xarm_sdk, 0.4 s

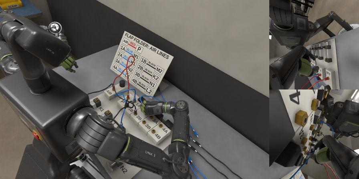R 420 -158 83, 34 84 -41, -93 37 -3, 0, tips 17 37 124, 16 57 125, 7 45 63, -10 43 56, -22 42 51. L 292 236 211, 31 -53 -79, 86 50 0, 13, tips 15 -27 124, 15 -67 125, 6 -44 74, -10 -41 66, -21 -39 60. Base. Camera -120 -462 826, 58 40 -71, 61 -79 6
right.set_servo_cartesian([420.0, -157.8, 83.3, -176.0, 65.6, -107.9])
right.set_gripper_position(0)
right.move_thumb(17.3, 37.0, 123.5)
right.move_index(16.3, 57.1, 125.2)
right.move_middle(6.9, 45.0, 62.7)
right.move_ring(-10.4, 43.2, 55.7)
right.move_little(-22.2, 42.3, 50.7)
left.set_servo_cartesian([292.1, 236.5, 211.5, 179.8, 37.7, 120.0])
left.set_gripper_position(113)
left.move_thumb(14.6, -27.4, 124.1)
left.move_index(15.0, -66.6, 125.2)
left.move_middle(6.2, -43.6, 74.1)
left.move_ring(-10.0, -40.6, 66.5)
left.move_little(-20.9, -38.8, 59.8)
base.move(0.0, 0.0, 0.0)

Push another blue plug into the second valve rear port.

right.set_servo_cartesian([421.9, -161.0, 92.3, -176.0, 65.6, -107.9])
right.move_thumb(17.5, 48.1, 119.7)
right.move_index(18.1, 45.4, 120.5)
right.move_middle(6.9, 45.0, 62.8)
right.move_ring(-10.6, 42.7, 55.8)
right.move_little(-21.8, 42.4, 50.8)
left.set_servo_cartesian([291.9, 236.4, 211.5, 179.8, 37.7, 120.0])
left.set_gripper_position(112)
left.move_thumb(14.3, -27.5, 124.4)
left.move_index(15.1, -66.5, 125.4)
left.move_middle(6.1, -43.8, 74.4)
left.move_ring(-10.0, -40.7, 65.9)
left.move_little(-20.7, -38.7, 59.8)
